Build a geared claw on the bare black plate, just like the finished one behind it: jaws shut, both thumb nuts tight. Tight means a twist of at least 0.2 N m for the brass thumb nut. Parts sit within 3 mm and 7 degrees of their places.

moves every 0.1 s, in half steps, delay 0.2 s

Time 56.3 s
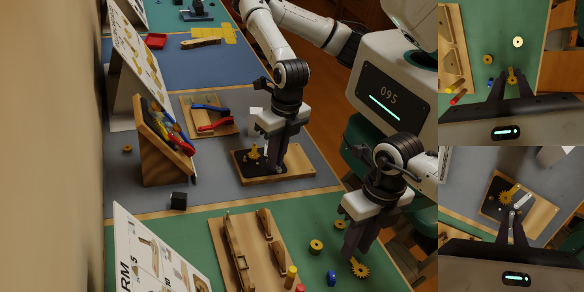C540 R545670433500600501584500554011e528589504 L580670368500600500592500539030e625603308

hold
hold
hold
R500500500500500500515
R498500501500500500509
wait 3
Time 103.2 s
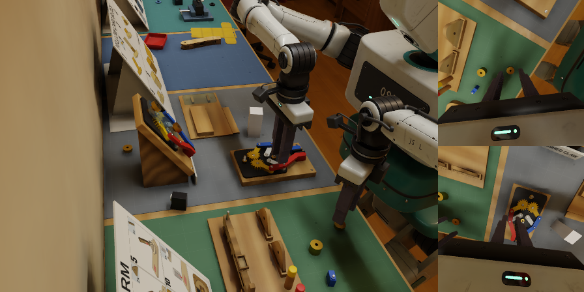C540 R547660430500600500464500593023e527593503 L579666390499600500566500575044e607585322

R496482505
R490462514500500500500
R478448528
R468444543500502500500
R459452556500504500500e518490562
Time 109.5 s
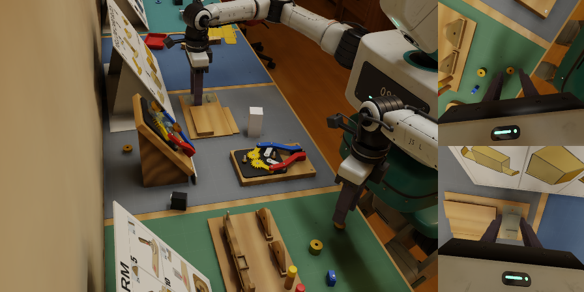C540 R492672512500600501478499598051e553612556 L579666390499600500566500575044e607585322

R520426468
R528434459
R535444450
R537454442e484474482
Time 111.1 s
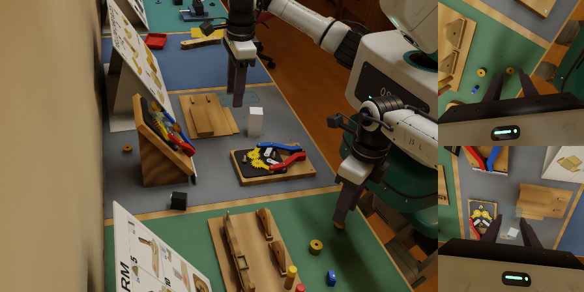C540 R520642464500600501478499598051e537595534 L579666390499600500566500575044e607585322

R541508422e481478439
R537514427e484480440
R530530442
R518552458
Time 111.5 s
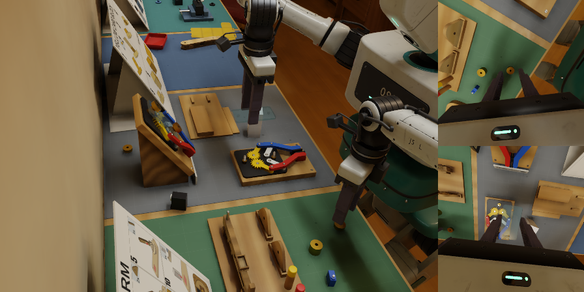C540 R529643447500600501478499597051e532591520 L579666390499600500566500575044e607585322

R508570479
R504576495
R501564502
R498544501
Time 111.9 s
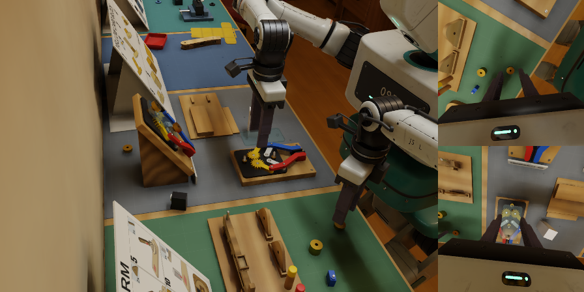C540 R534653437500600501478499598051e528593512 L579666390499600500566500575044e607585322

R498522501
hold
hold
R500500500
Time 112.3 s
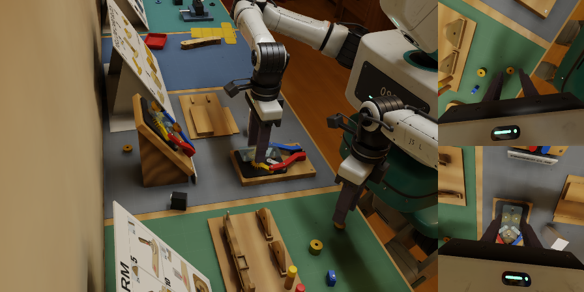C540 R534664437500600501478499597051e527598512 L579666390499600500566500575044e607585322

hold
R500502500
R498504501
R498504501
R500504500
R501504502
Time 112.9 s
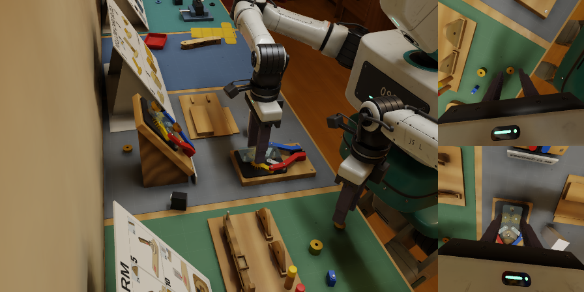C540 R533664438500600501478499597051e527599512 L579666390499600500566500575044e607585322

R501506502
R500506500
R498506501
R498508501e501496502
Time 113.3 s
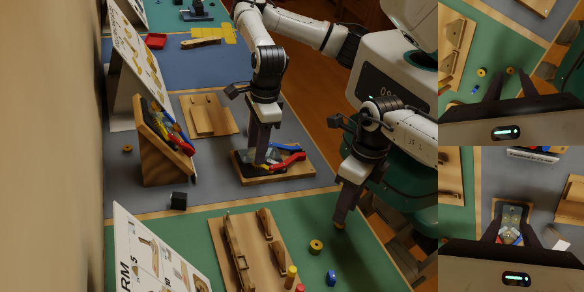C540 R534666438500600501478499597051e527599513 L579666390499600500566500575044e607585322

R498508501
R498506501
R498506501
R500498500
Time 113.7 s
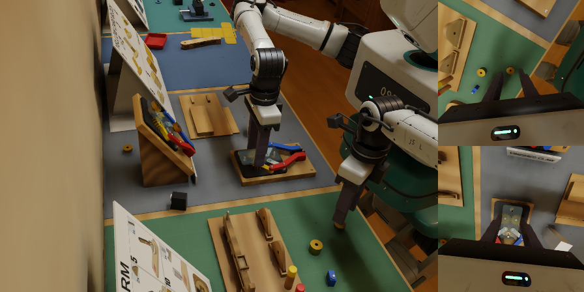C540 R534667438500600500478500597051e527599513 L579666390499600500566500575044e607585322

hold
R498498501
hold
hold
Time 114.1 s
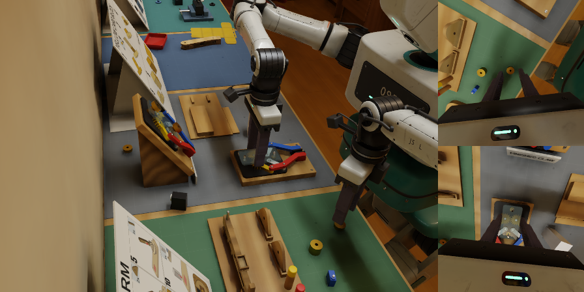C540 R534667438500600501478499597051e527599513 L579666390499600500566500575044e607585322

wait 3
R500502500
R500504500
R500506500
R500504500
R500504500
R500504500
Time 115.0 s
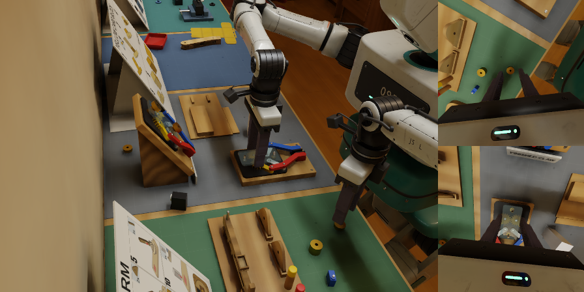C540 R534668438500600501478499597051e527599513 L579666390499600500566500575044e607585322

R500504500
hold
hold
R500502500500500500514
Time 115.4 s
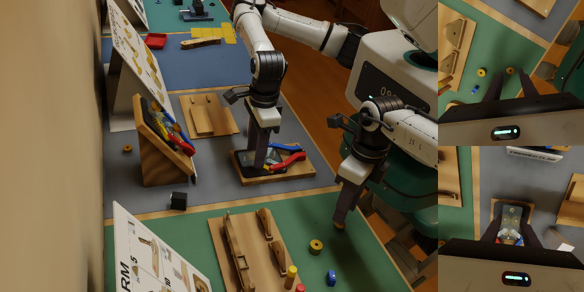C540 R533668438500600501478499597051e527600513 L579666390499600500566500575044e607585322

R498502501500500500509
hold
hold
hold
hold
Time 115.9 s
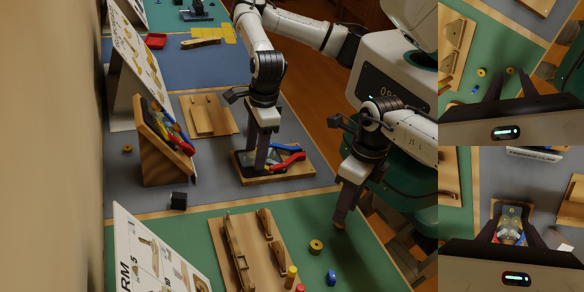C540 R533668438500600500478500597064e527600513 L579666390499600500566500575044e607585322

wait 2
R500492500
R500478500
R500464500
R500458500
